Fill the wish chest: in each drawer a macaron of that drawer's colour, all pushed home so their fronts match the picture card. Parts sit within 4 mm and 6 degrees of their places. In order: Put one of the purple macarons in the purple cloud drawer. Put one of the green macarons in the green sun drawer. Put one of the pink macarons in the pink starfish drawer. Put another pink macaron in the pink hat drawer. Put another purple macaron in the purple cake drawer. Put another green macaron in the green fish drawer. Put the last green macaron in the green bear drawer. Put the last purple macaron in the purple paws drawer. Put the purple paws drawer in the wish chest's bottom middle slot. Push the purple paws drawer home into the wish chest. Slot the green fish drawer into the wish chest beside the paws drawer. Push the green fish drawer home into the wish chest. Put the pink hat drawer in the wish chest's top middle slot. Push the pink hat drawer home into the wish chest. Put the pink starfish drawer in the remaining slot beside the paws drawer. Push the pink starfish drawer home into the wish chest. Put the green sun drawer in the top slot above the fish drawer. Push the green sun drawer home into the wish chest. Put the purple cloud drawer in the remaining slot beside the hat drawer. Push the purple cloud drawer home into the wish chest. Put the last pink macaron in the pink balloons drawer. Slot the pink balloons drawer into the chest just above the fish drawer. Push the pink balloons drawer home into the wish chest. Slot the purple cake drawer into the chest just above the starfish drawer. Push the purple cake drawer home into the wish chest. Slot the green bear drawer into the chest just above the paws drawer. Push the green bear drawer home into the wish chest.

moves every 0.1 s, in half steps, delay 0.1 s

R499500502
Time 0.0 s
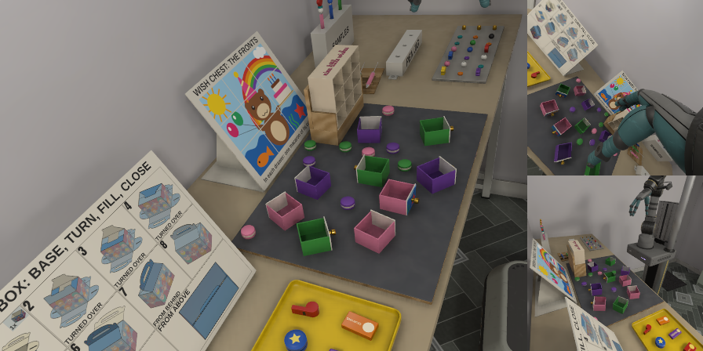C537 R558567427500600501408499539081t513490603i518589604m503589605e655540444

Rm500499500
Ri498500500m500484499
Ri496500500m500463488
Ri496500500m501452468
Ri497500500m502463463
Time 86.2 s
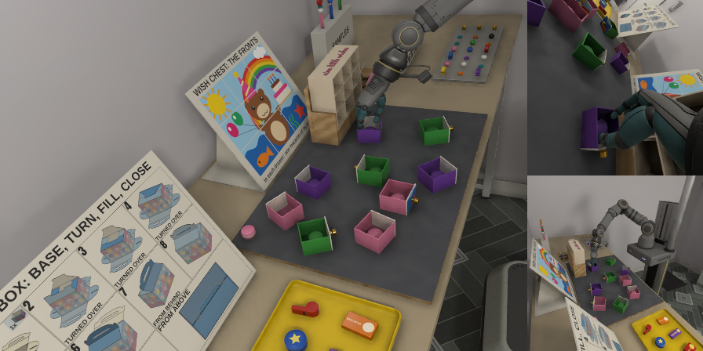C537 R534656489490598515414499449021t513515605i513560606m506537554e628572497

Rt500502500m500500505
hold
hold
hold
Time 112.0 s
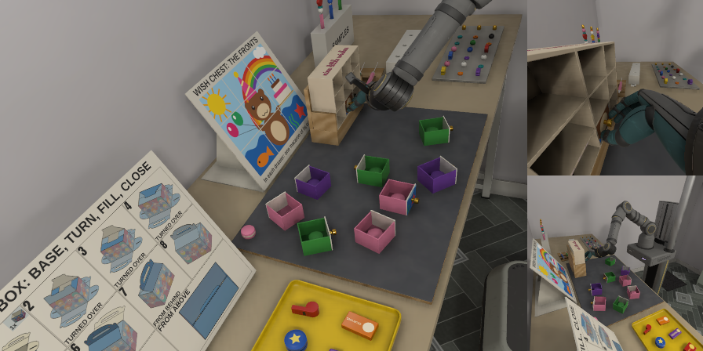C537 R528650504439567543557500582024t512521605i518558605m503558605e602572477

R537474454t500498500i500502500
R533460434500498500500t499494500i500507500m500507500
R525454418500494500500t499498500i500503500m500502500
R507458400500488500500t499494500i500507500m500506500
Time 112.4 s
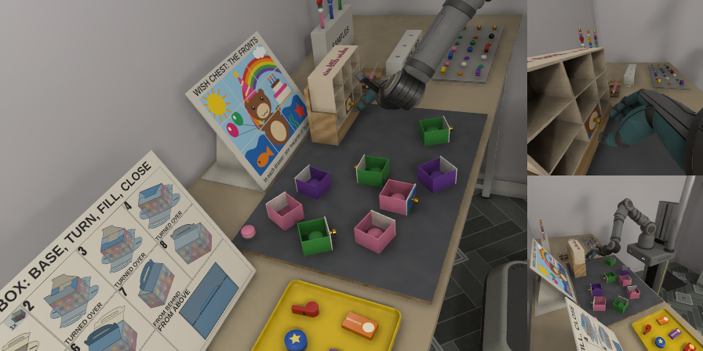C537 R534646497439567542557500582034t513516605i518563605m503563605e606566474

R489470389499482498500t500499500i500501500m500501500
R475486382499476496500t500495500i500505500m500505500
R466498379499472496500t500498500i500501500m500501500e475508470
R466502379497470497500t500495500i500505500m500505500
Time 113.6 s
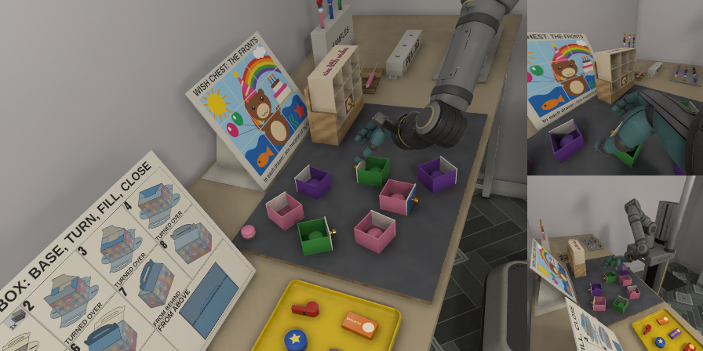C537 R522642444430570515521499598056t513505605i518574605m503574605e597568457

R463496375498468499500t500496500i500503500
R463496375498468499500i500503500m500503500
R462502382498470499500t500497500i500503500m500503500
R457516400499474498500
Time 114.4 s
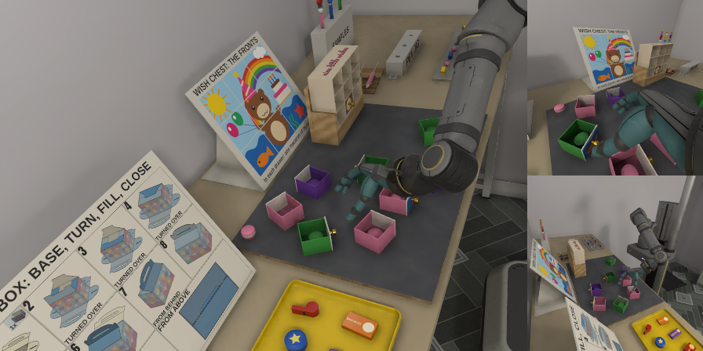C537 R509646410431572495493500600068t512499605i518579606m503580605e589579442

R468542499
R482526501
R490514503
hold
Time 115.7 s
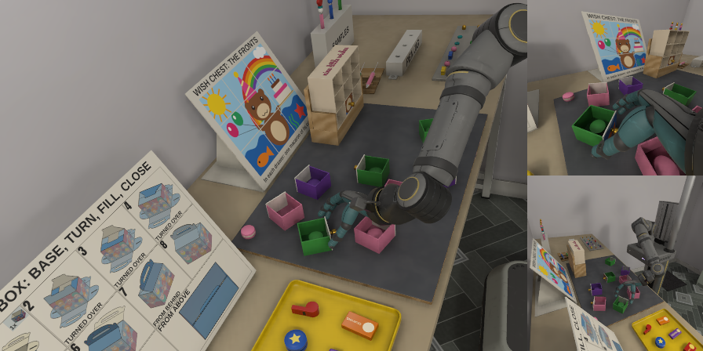C537 R500657408431572494492500600068t512499605i518579606m503580605e585590436

R487516499500498500500
hold
hold
Rt500501500i500498500m500497500
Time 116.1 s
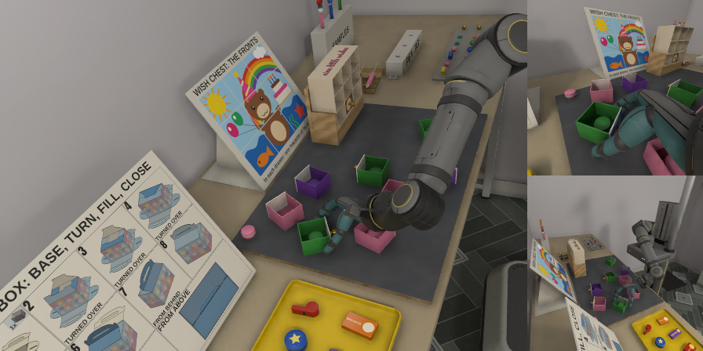C537 R498660408431572494491500600068t512499605i518579606m503580605e585594435

Rt500503500i500496500m500495500
Ri500496500
Rt500503500i500496500m500495500
Rt500502500i500496500m500495500
Rt500502500i500496500m500495500
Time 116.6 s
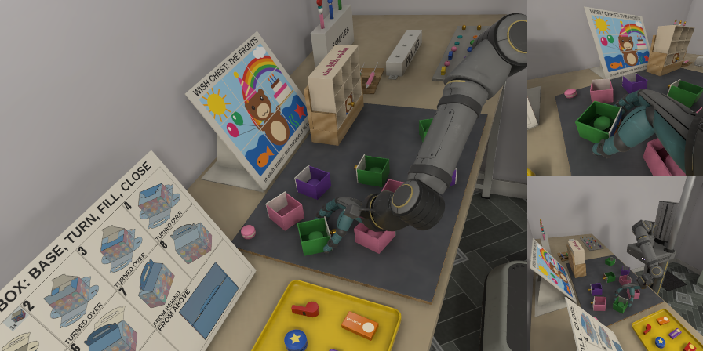C537 R498660408431572494491500600060t513502605i518575605m503574605e585594435

Rt500502500i500496500m500495500
Rt500502500i500495500m500495500
Rt500502500m500495500
Rt500502500i500495500m500495500
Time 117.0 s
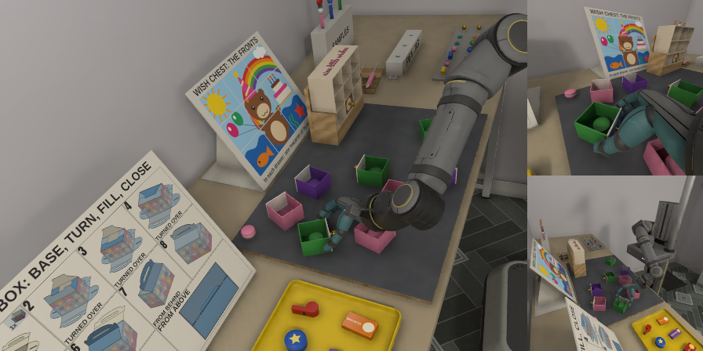C537 R498660408431572494491500600053t513504605i518570605m503569605e585594435

Rt500498500i500495500m501500500
Ri500495500m500501500
Rt500501500i500499500m500499500
Rt500508500i500498500m500497500
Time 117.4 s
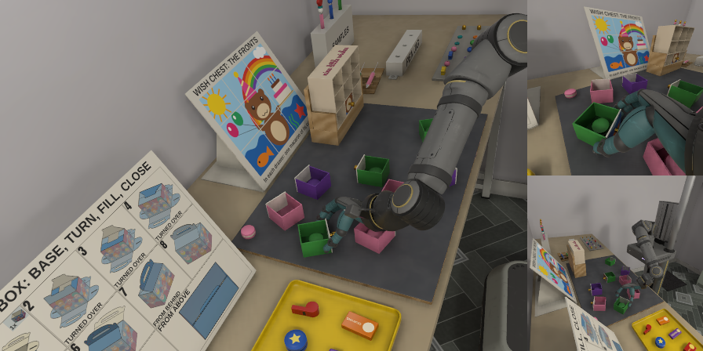C537 R498660408431572494491500600052t513502605i518566606m504567605e585594435

Rt501512500i500496499m500495499
Rm500497499
Ri499494499m500496499
R501496502m500496499
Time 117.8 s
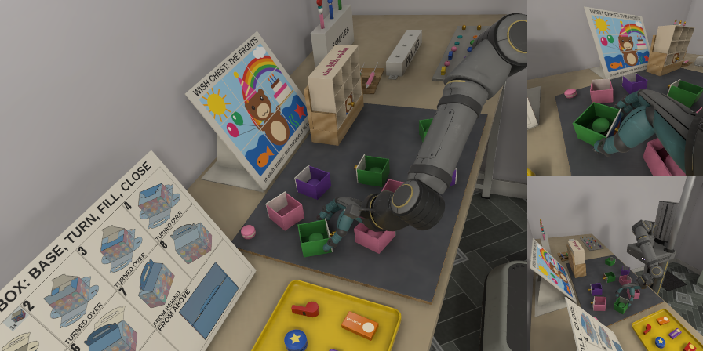C537 R498660408431572494491500600048t513505605i518566605m503566605e585594435

R501486502
R501470504
R501448504
R502430506500502500500
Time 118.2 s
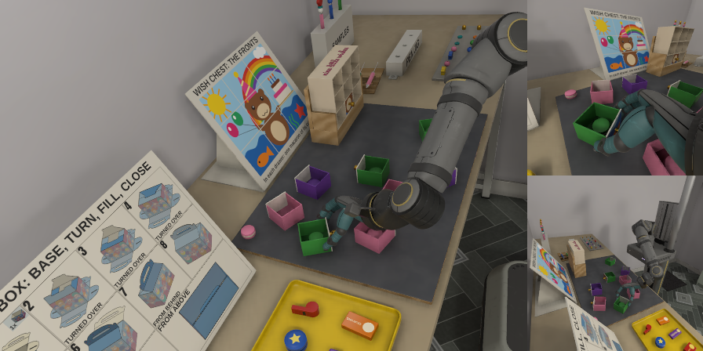C537 R498659408431572494491500600048t513505605i517566605m503565605e585593435

R509422516500506500500
R520426534500510500500
R537444564500516500500e514448550
R552466587500522500500e515448562
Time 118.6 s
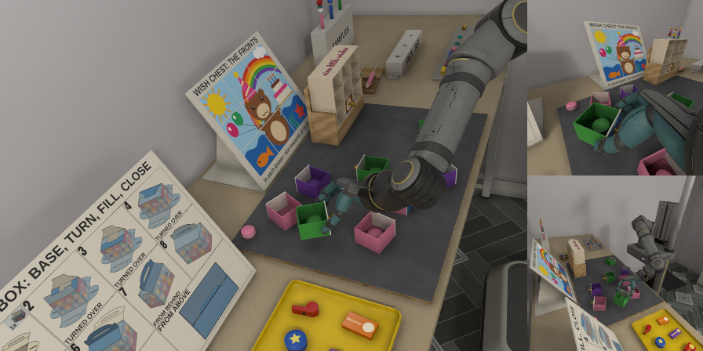C537 R500647411431572496494500600048t513505605i517566605m503565605e587584439

R561484605500528500500t499510500
R565492611500530500500
R566496614499532498500
R566498616499532498500
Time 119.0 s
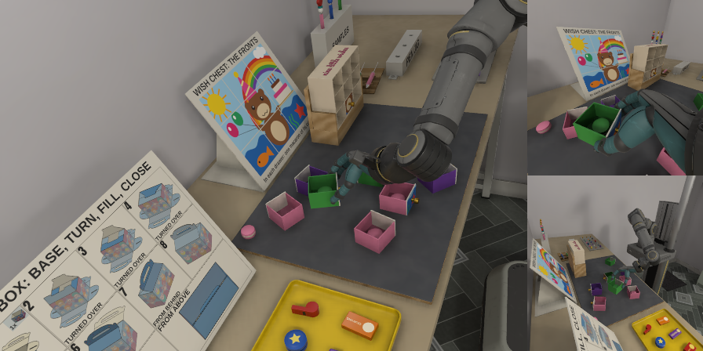C537 R507644424430572504505500600048t512505605i517566605m503565605e589578447

R566498616499532498500
R567498618499532498500
R564498617502532499500
R562498617502532499500e535472550
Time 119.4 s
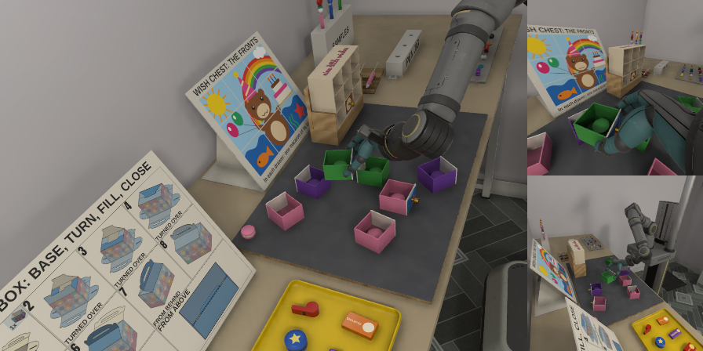C537 R517643441432572515522500598048t512505605i517566605m503565605e593572456

R562498617502532499500e535476550
R560500618499530498500
R560506618499526498500
R557514615499520498500
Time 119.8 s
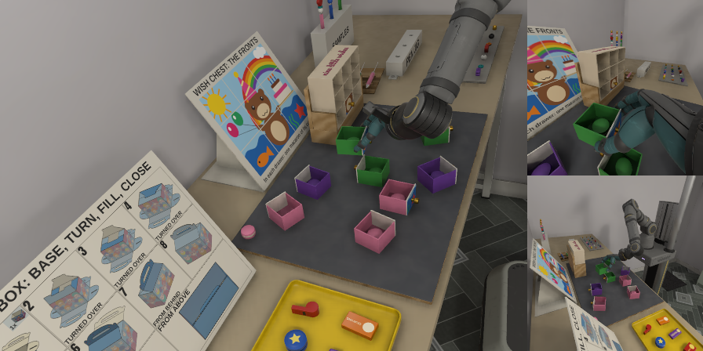C537 R526643460436572526537500593048t512505605i517566605m503565605e599567464

R552522610
R543528600
R529524581
R514518563t501509500i501494500
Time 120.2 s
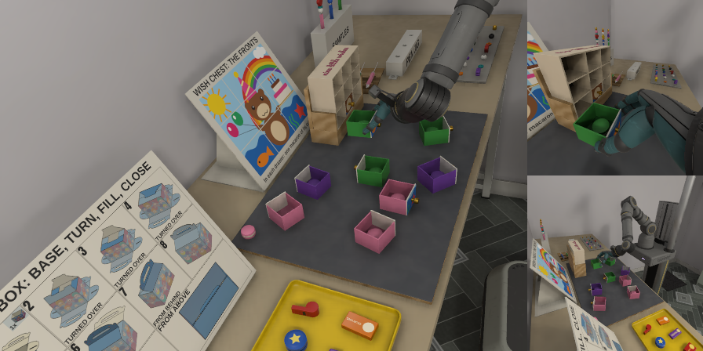C537 R534646477438572531545500589048t512505605i517566605m503565605e605564470

R498510544
R485504533
R478502525
R476500519
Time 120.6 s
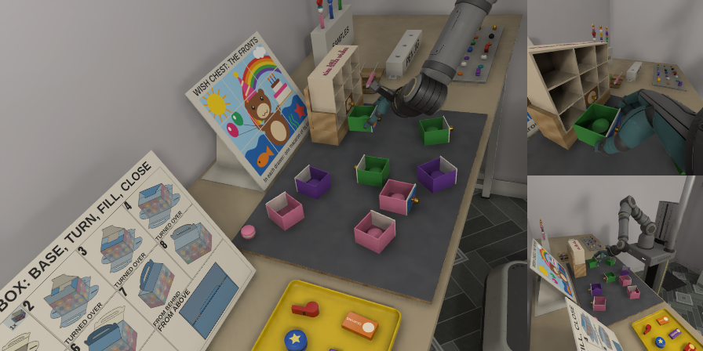C537 R535648485439573531545500589048t512505605i518565606m503565605e606564473

R483500513
hold
hold
hold
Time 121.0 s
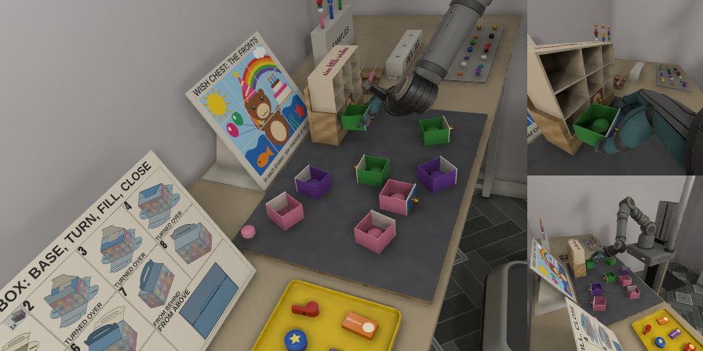C537 R532649488439573531545500589048t512505605i518565606m503565605e605566473

hold
R499498502501500502500
R497498503t502510500m500496500
R495498504501502504500
R494498502502502506500
R492498502502502506500
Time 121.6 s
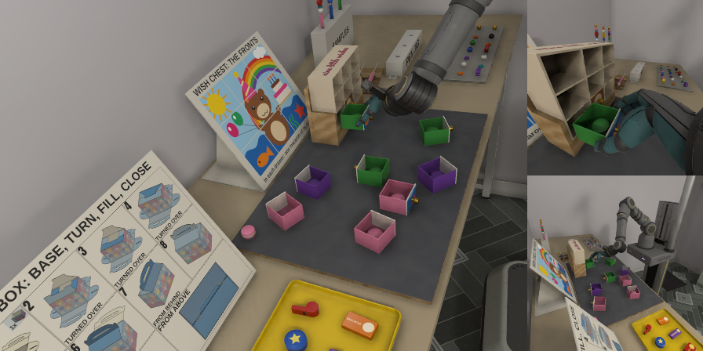C537 R532648488438572532545500589048t513505605i518565606m503565605e605566473

R492498502502500506500
R495498504501500504500
R497500503501500504500
hold
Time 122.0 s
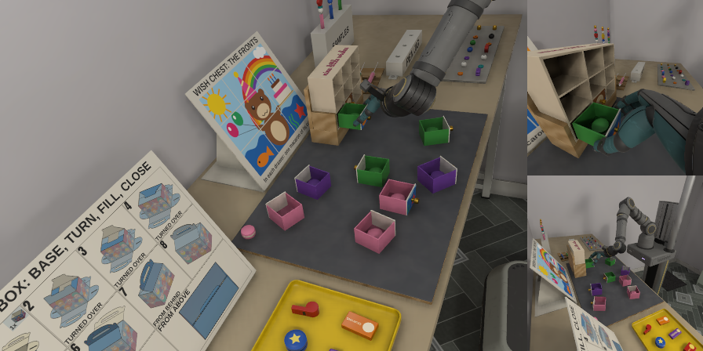C537 R531648488436570533546500589048t514505605i518565606m503565606e604566473

hold
hold
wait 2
R500498500499500498500
hold
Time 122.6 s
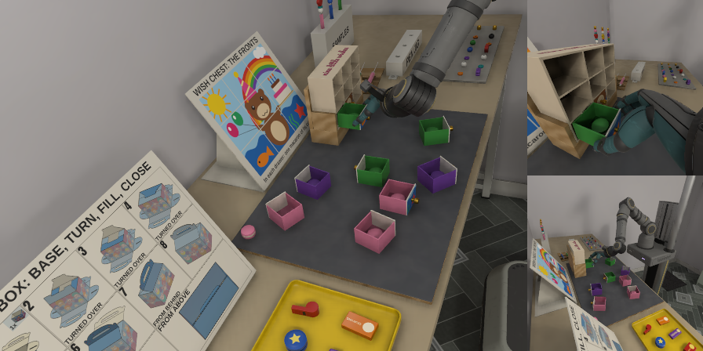C537 R530648488436569533546500589048t514505605i518565606m503565606e604567473

R499498502
R499498502499498498500t499510500i499494499
hold
R501500502501498498500
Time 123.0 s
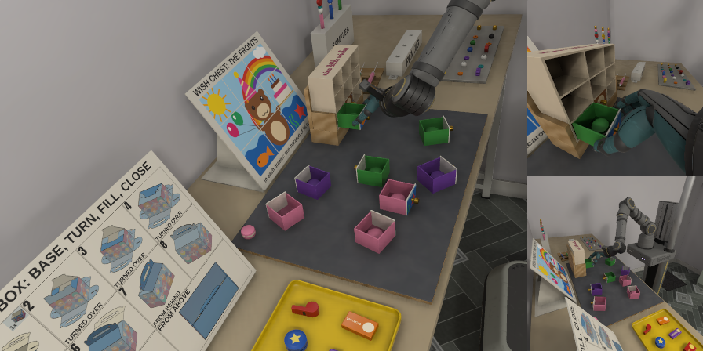C537 R530648489436570532545500589048t513505605i518565606m503565606e604566473

hold
R502502499501500498500
hold
R500500500499500498500
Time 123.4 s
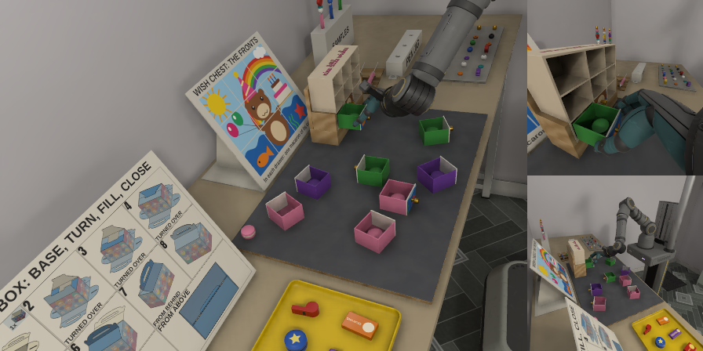C537 R530648489437570533545499589048t512505605i518565606m503565606e604567473

R501500502
R497500503499498498500
R495500505
R490500507e496510507
R488500508
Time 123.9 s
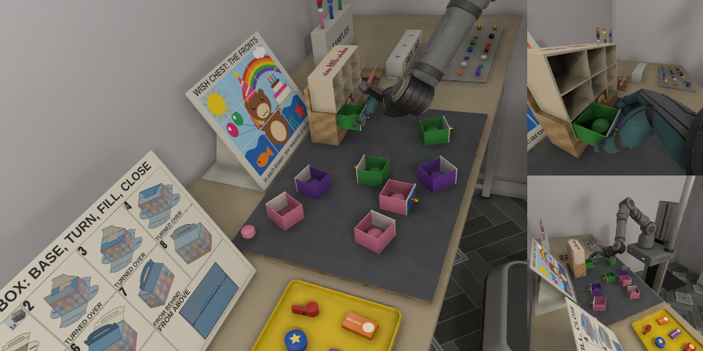C537 R530648489437571532545499589048t512505605i518565606m503565606e604567473

R488500508
R490500507
R490500509
R490500509
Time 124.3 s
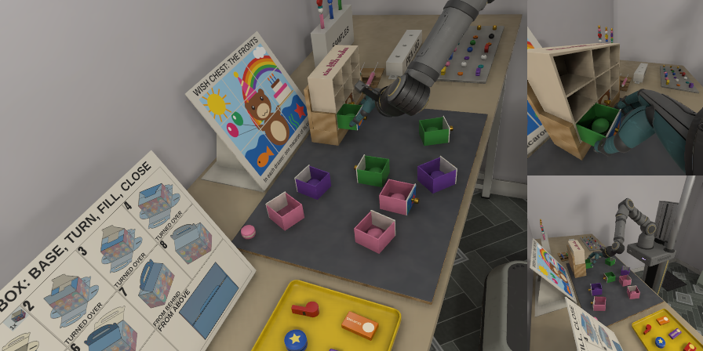C537 R528649490438571532544499590048t512505605i518565606m503565606e603568474

R488498510
R488498508
R487498506
R487498506
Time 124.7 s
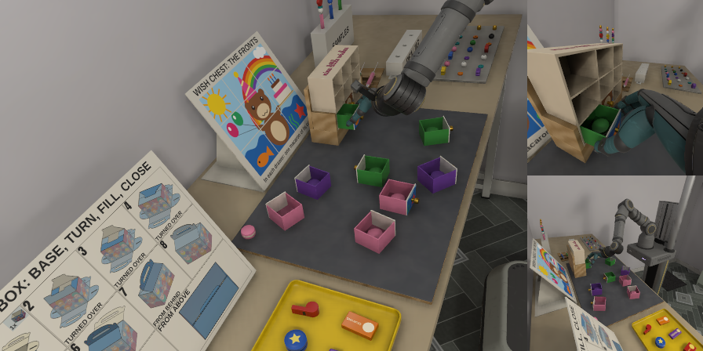C537 R526649491438571532544499590048t512505605i518565606m503565606e603569474

R488498508
R488500508
R490500507
hold
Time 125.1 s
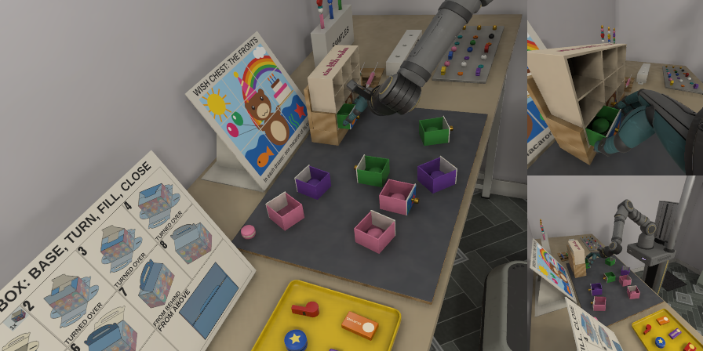C537 R524648492438571532544499590048t512505605i518565606m503565606e602570474

hold
hold
hold
Rt501505500i500497500m500498500
R500498500t500501500i500500501m500499500
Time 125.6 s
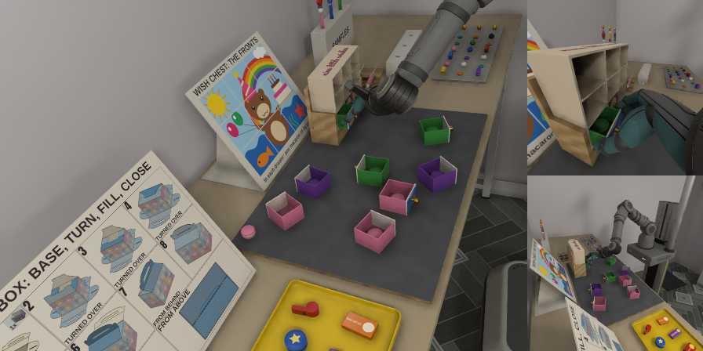C537 R524649492438571532544499590048t512505605i518565606m503565606e602570474

Rt500499500i500501500m500501500
Rt500498500i500501500m500502500
Rt500498500i500502499m500503500
Rt500497500i500503500m500503500
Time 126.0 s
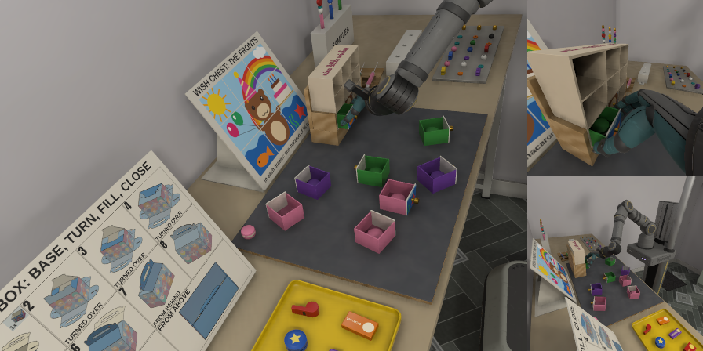C537 R524648492438571532544499590052t513503605i518567606m503567606e602570474

R500500500t500496500i500509500m500508500
Rt500497500i500508500m500508500
Rt500500499
Rt500503499m500503499
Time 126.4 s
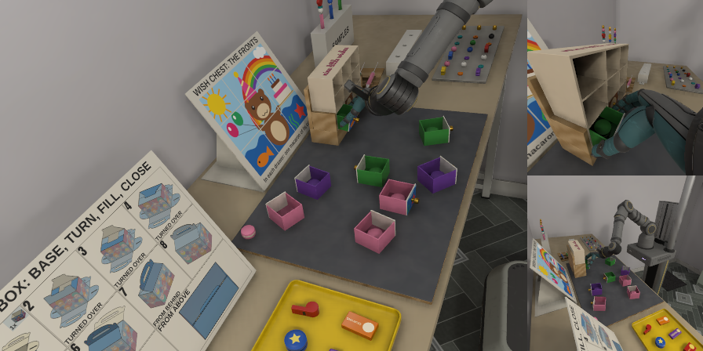C537 R523648492438571532544499590063t513499605i518575606m503575606e602570474

Rt500503500
R498498499
hold
hold
R501500498500502500500
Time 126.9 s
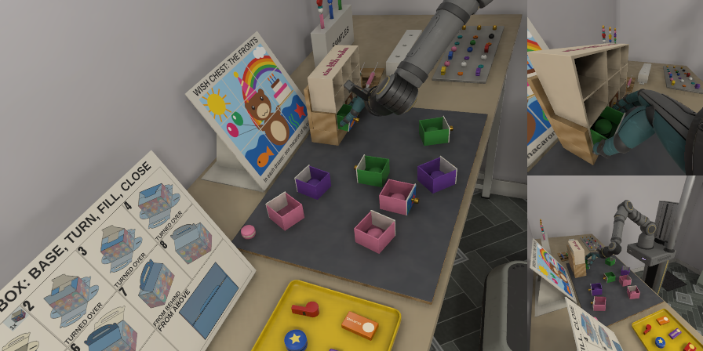C537 R523648492438571532544499590061t513502605i518576606m503576605e602571474

R507502496500506500500
R512502492500512500500
R516504491498514499500
R520504488498516499500
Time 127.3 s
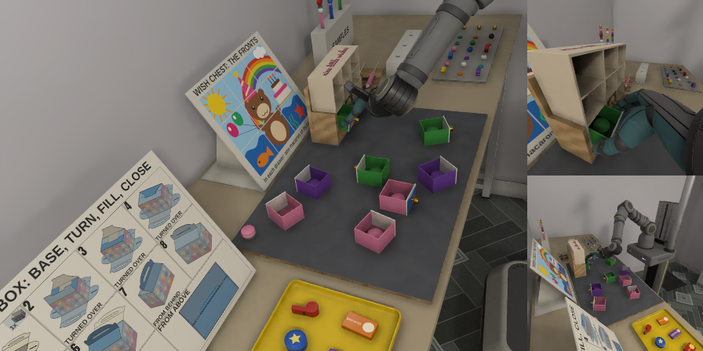C537 R525649491439571535548499588061t513502605i518576606m503576605e601571473

R520506488498516499500
R520506488498516501500
R518506489498514501500
R514504490498512501500
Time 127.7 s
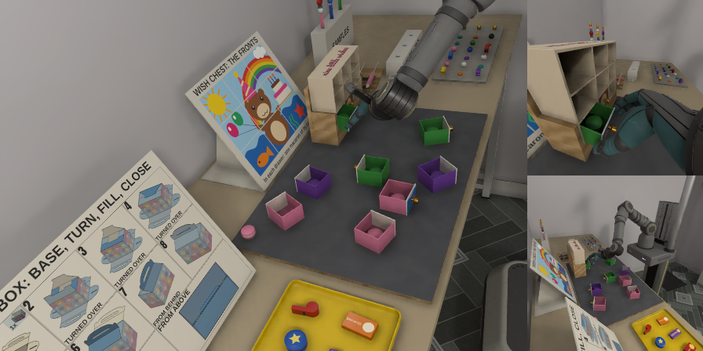C537 R527650489442572538555500584061t513502605i518576606m503576605e600572473

hold
hold
hold
Rt500505500i500496500m500494500
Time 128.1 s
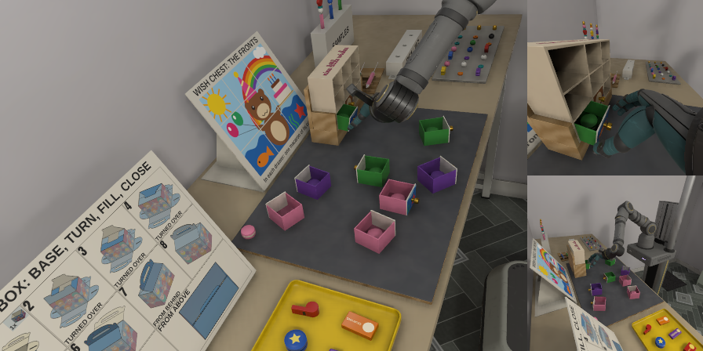C537 R529650488443572540558500581061t513502605i518576606m503576605e599572472

Rt500510500i500490500m500489500
Rt500511500i500489500m500488500
Rt500510500i500489500m500488500
Rt500510500i500489500m500493500
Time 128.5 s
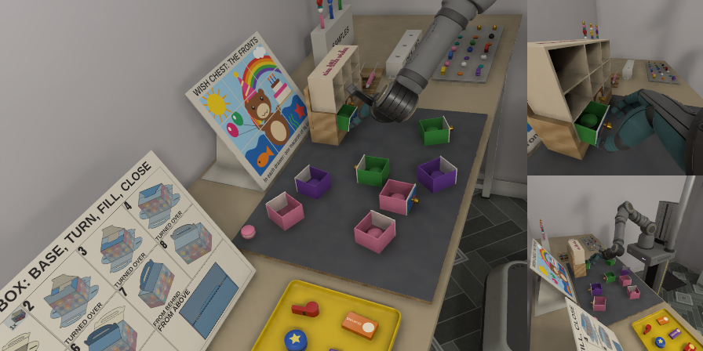C537 R529650488444572540558500581040t513513605i518565606m503564605e599572472

Rt500508500i500494500m500495500
Rt500503500i500495500m500496500
Rm501500500
Rt500504499i500496499m500498500
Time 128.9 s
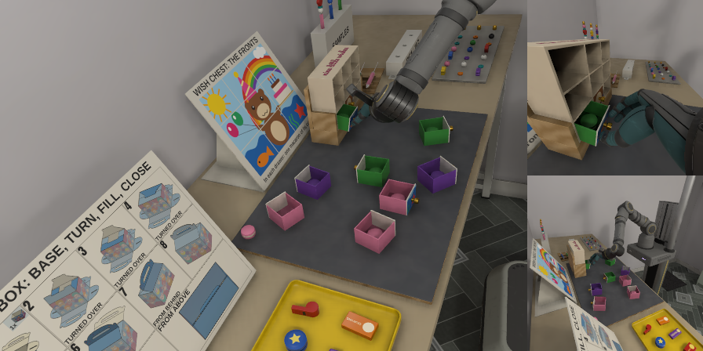C537 R529650488443572540558500581027t513519605i518558606m503559605e599572472

Rt500502500i500500499
Ri500501500
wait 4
R499498502
R495496505
R493494506
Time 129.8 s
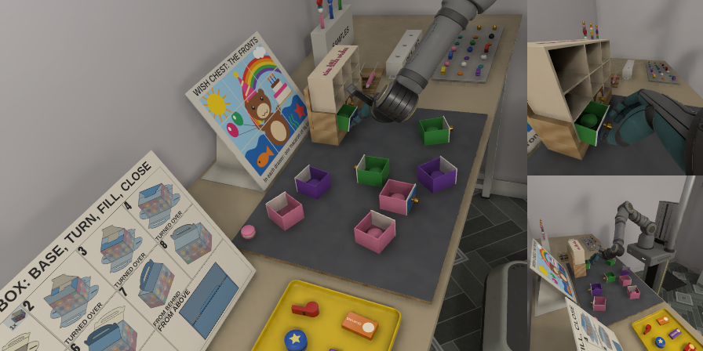C537 R529650488443572540558500581025t513521605i518558606m503558605e599572472

R491494507
R490494507
R490494507
R490494507
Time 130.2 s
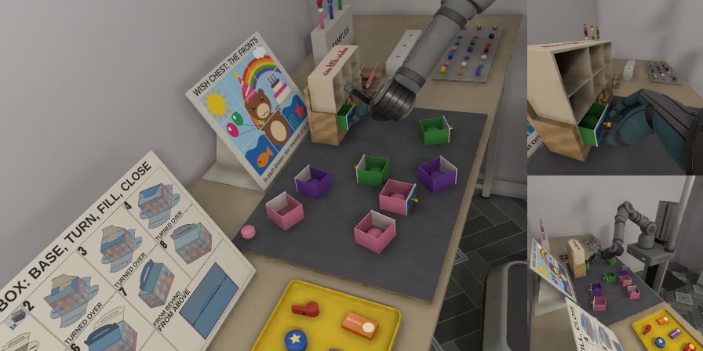C537 R527649489444572540558500581025t513521605i518558606m503558605e599572472

R490494507
R488496510501498498500
R488498510
R488500510
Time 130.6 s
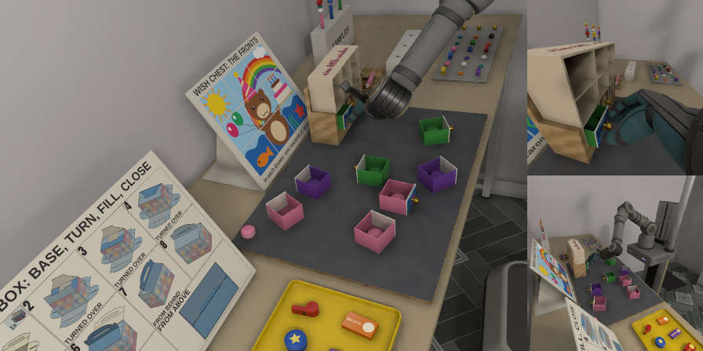C537 R525648490444572540558500582025t513521605i518558606m503558605e599573472

R488500510500500500500
R486500508
R488498508
R490498507
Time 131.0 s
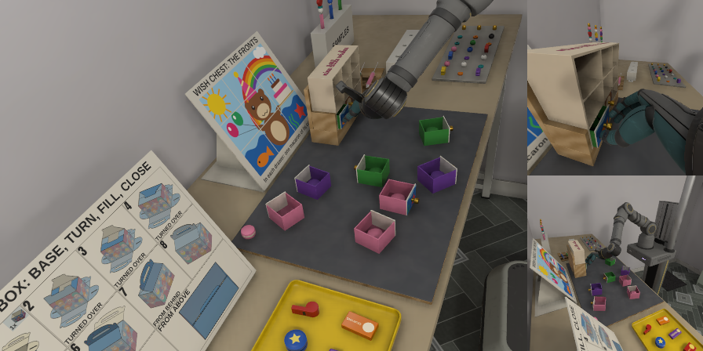C537 R524649491444572540558499582025t513521605i518558606m503558605e598574472

R491500507
R493500504
R495500504
R495500504
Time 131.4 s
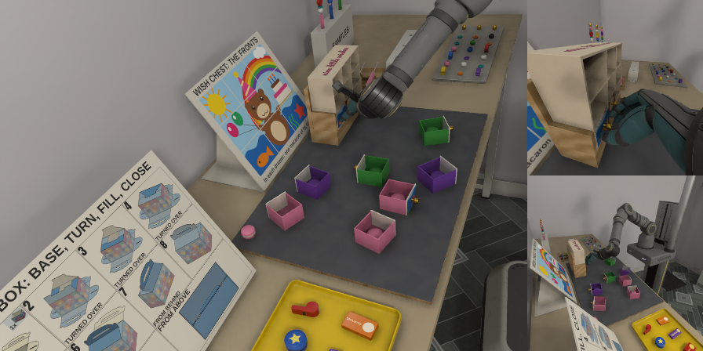C537 R522649492444572540558499582025t513521605i518558606m503558605e598575472

hold
R495500504
Ri500499500
R495498504
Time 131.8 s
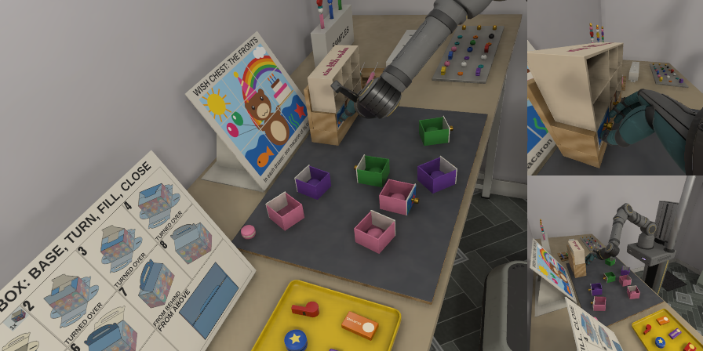C537 R521649492444572540558499582024t512521605i518558606m503558605e597575472

R500500500t501500500
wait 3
Rt501499500
hold
R504498499t502499500
R515496494
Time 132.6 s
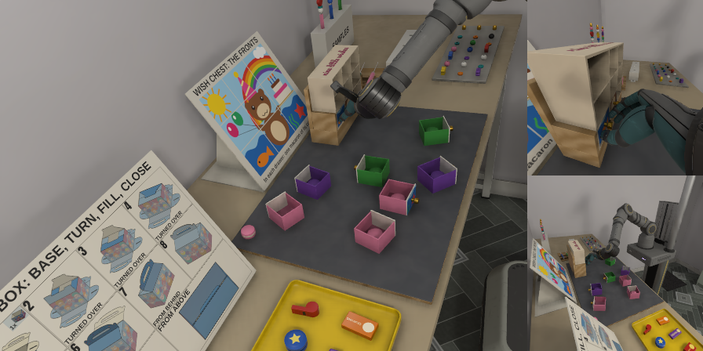C537 R521649492444572540558499582023t512522604i517557606m503558605e597575472

R526492482t502496500i500503500m500503500
R536482465t500497500
R539470447t499497500i500504500m500503500
R536458428500496500500t499494500i500506500m500506500
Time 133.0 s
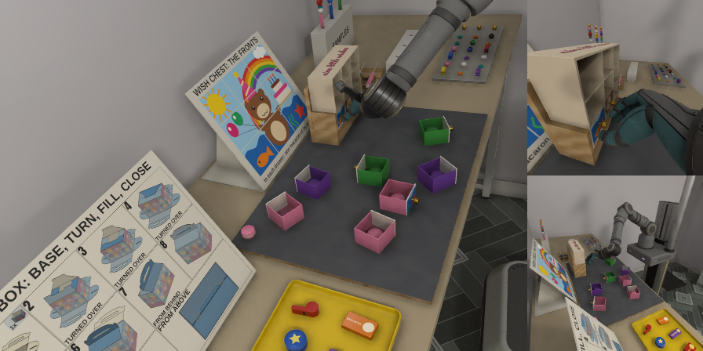C537 R525647489444572540558499582029t514518605i518560606m503560605e599571471

R529454417500490500500t499497500i500503500m500503500
R522462415499480498500t499494500i500505500m500506500
R515474421499470498500t500498500i500502500m500502500
R511488428499462498500t500496500i500504500m500504500
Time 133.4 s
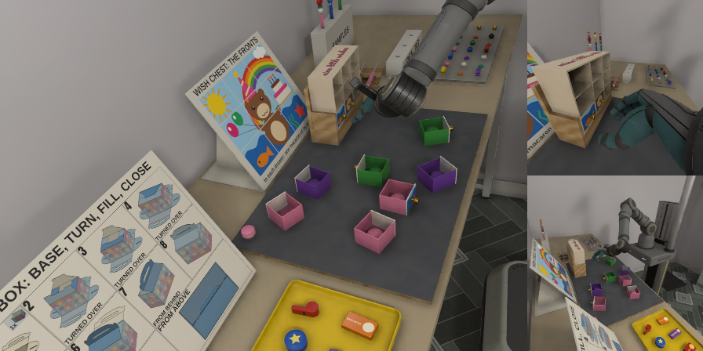C537 R529641478442572538554499584037t513515605i518564606m503564605e601566468

R508498431499456498500
R508502433499452496500t500496500i500504500m500504500
R508504431499450496500e522478496
R508504431501450496500t500497500i500503500m500503500e520480498
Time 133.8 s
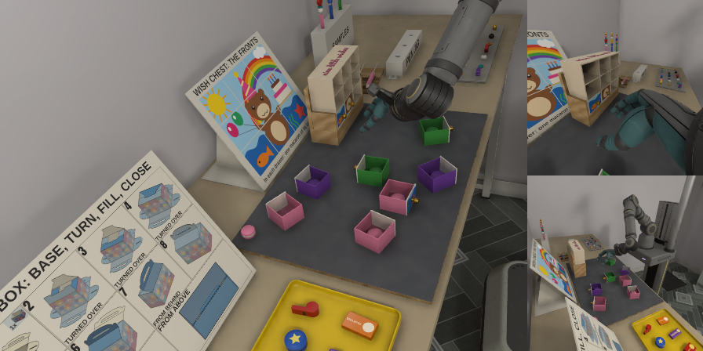C537 R530640467436573525535499594045t513511605i518568606m503568605e605562466

R505504430501450498500t500497500i500503500m500503500
R505502430499450498500t500497500
R505502428499450498500t500497500i500503500m500503500
R504502432499450498500
